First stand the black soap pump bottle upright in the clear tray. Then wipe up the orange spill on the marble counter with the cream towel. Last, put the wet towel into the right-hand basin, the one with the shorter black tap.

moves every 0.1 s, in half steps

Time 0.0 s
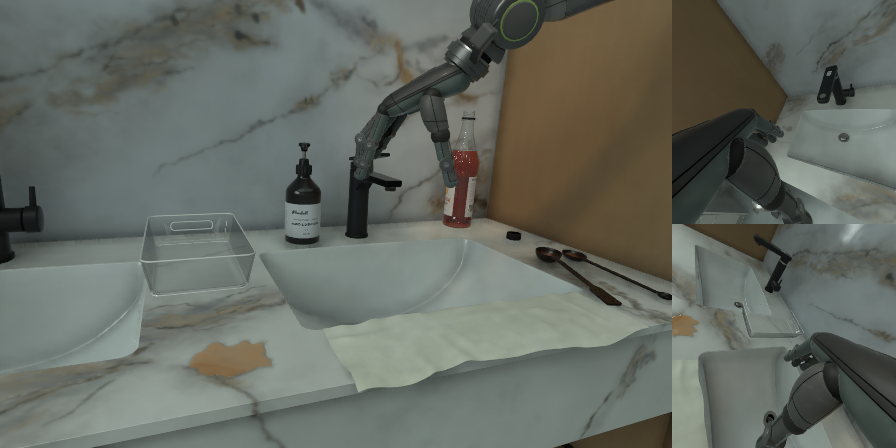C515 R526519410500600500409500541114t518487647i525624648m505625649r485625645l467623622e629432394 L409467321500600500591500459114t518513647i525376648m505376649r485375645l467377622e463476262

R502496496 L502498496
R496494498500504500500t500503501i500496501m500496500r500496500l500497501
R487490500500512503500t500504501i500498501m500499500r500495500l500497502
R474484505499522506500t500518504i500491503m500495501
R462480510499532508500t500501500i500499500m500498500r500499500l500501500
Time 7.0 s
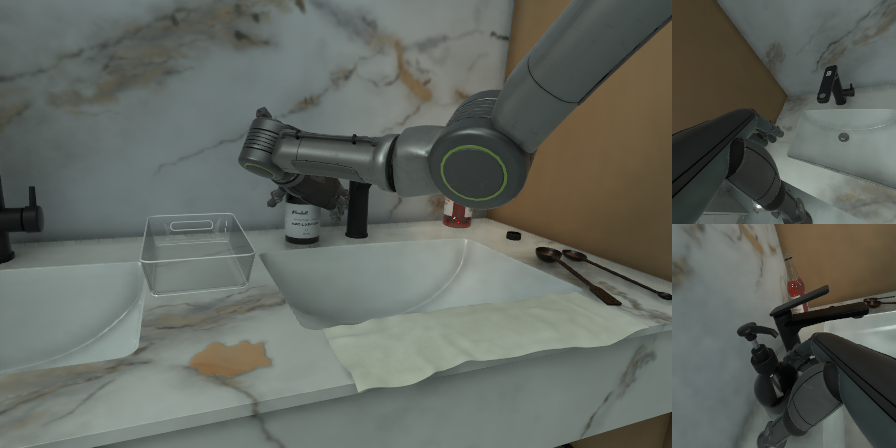C515 R485543469472562574594500535110t518492648i525620649m505619649r485621645l468615626e543506371 L409467321500600500591500459114t518513647i525376648m505376649r485375645l467377622e463476262

Rt500507500i500493500m500494500r500493500l500492503
Rt500510500i500491500m500491500r500490500l500491503
Rt500510500i500490500m500490500r500489500l499493501
Rt500511500i500490500m500489500r500489500l499494499
Rt500511500i500490500m500489500r500490500l499495498
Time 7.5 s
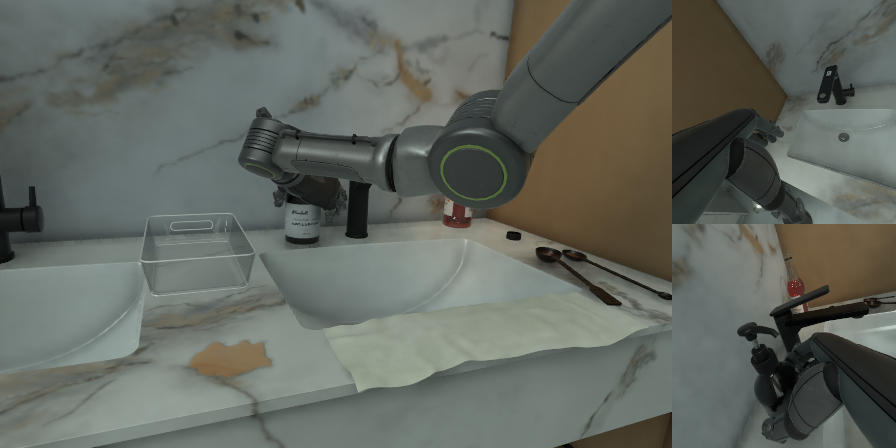C515 R485543469472562574594500535079t518507648i525604649m505605649r485605645l468597632e543506371 L409467321500600500591500459114t518513647i525376648m505376649r485375645l467377622e463476262

Rt500511500i500490500m500489500r500490500
Rt500510500i500489500m500489500r500490500l499501499
Rt500503500i500498500m500498500r500495500
Rt501519498i500492499m500496498l500502500
Rt502535494i499486498m500493498
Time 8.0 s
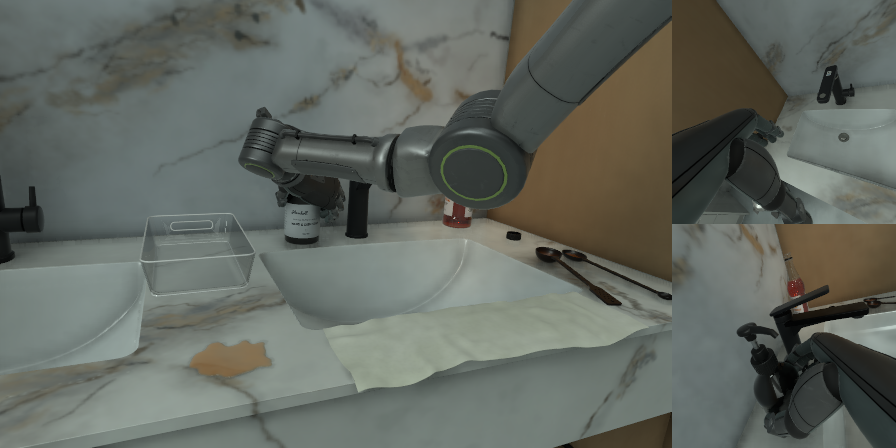C515 R484543469472562574594500535067t518514648i525598649m505599649r485595645l467597630e543506371 L409467321500600500591500459114t518513647i525376648m505376649r485375645l467377622e463476262

Rt503539492i499482498m500490498
Rt503540491i499477497m500485498
Rr500494499l500497500
R502492496500496500500l500496500
R499486493500488500500
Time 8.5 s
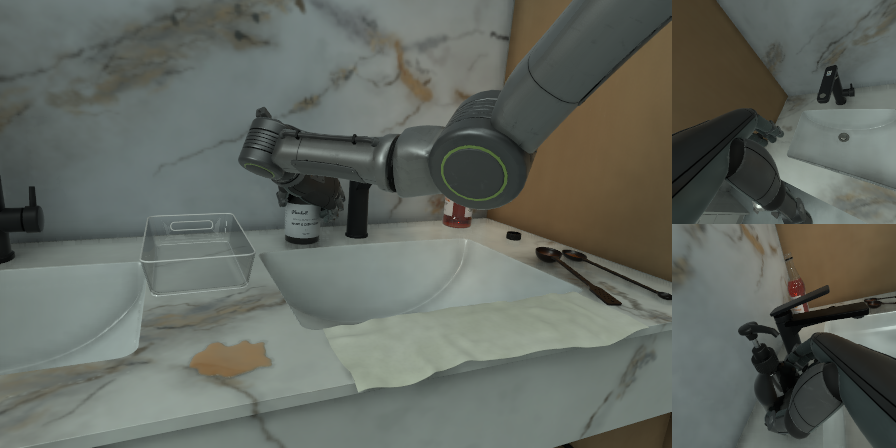C515 R484543469472562573593500536066t518515648i525598649m504599649r485594644l467594630e543506371 L409467321500600500591500459114t518513647i525376648m505376649r485375645l467377622e463476262

R498478491500480500500
R497470490501472502500
R497464490501466502500
R496460488503462500500t503537492r500496500
R497460490503460500500
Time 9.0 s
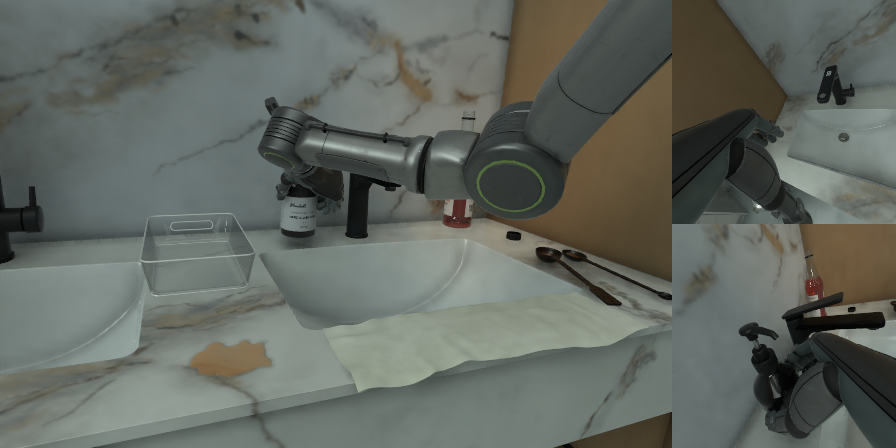C515 R483539468458562567585500553065t518515648i525598649m504598649r485592644l467594630e553509371 L409467321500600500591500459114t518513647i525376648m505376649r485375645l467377622e463476262

R497462490500460500500t502536492i500478497m501487497
R498462491500460500500t502535492i500479497
R494462489500460500500
R496460488501462502500t502534493m501488498
R494460487501462502500i499480497
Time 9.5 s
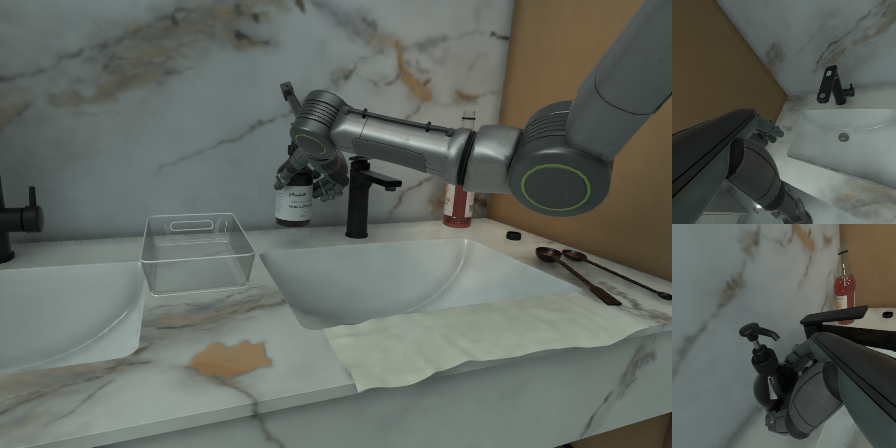C515 R481532466442562553568500573065t517515648i525598649m504598649r485592644l467594630e567509375 L409467321500600500591500459114t518513647i525376648m505376649r485375645l467377622e463476262

R494460487501462502500
R493464488500460500500
R494464489500460500500
R497462490500460500500
R496462488501460502500
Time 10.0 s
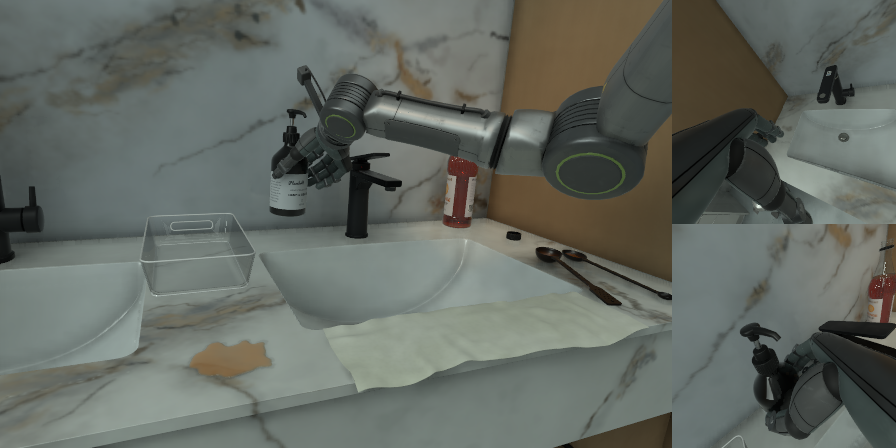C515 R479526463430562536547500588065t517515648i525598649m504598649r485591644l467594630e579504379 L409467321500600500591500459114t518513647i525376648m505376649r485375645l467377622e463476262

R494462487501460502500
R486466483501458502500
R479470476500458500500
R467476468500454500500
R455482459500452500500
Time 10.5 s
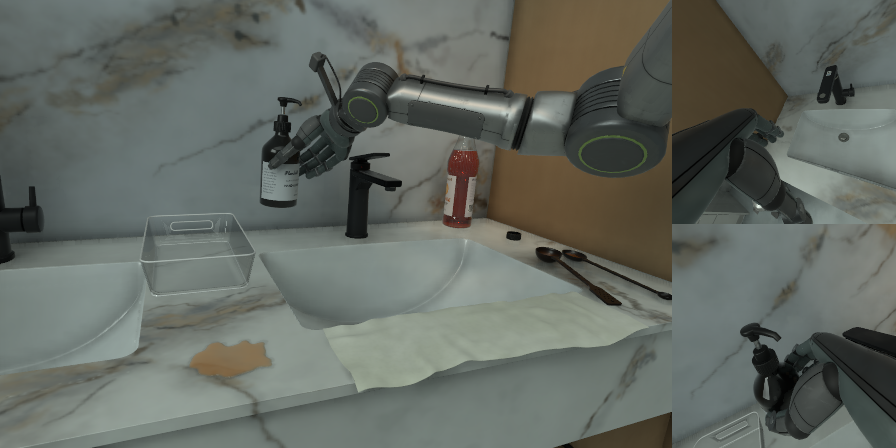C515 R474521459423562515520500598065t517515648i525598649m504598649r485591644l467594630e587498384 L409467321500600500591500459114t518513647i525376648m505376649r485375645l467377622e463476262

R446488451501450502500
R438492447501448502500
R435494444501448502500
R431496442500448500500
R431496442500448500500
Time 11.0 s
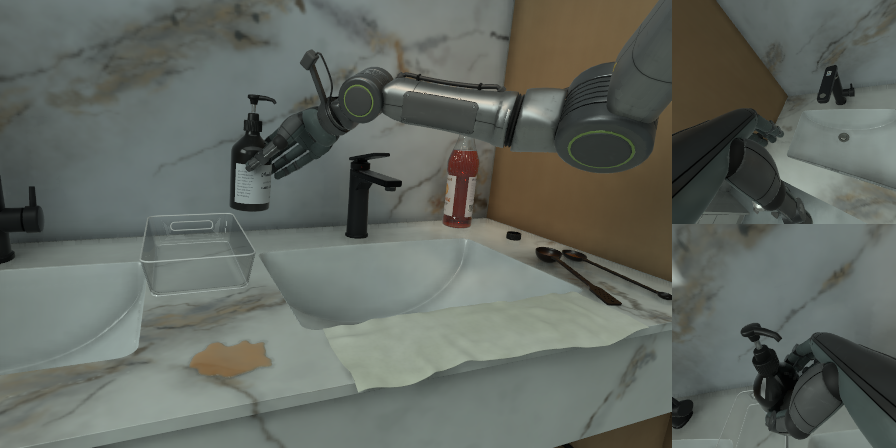C515 R462521447422562488485500599065t517515648i525598649m504598649r485591644l467594630e584496385 L409467321500600500591500459114t518513647i525376648m505376649r485375645l467377622e463476262

R433496444500446500500
R433496444501446502500
R431496442501446502500
R429494442500448503500t502533494i500481498
R429494442500450503500
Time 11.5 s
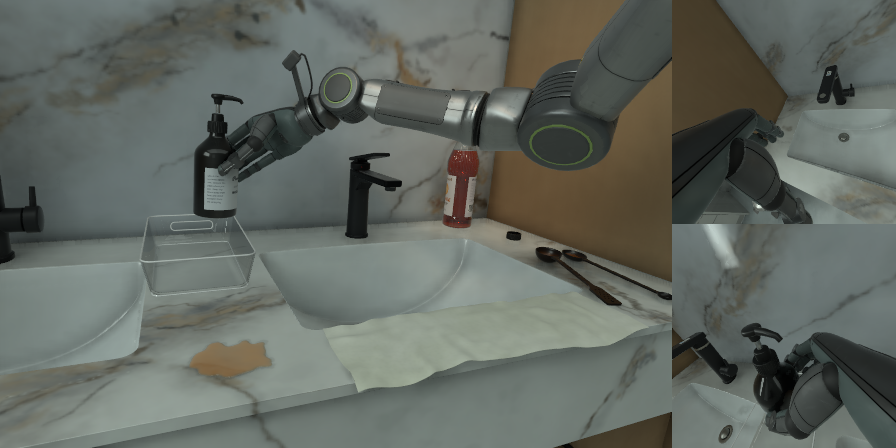C515 R449522436431562462452500588065t517515648i525598649m504598649r485591644l467594630e573496386 L409467321500600500591500459114t518513647i525376648m505376649r485375645l467377622e463476262

R437494446498456501500
R447494452500466500500
R464492464500476500500
R480492478t503534493m501489498
hold
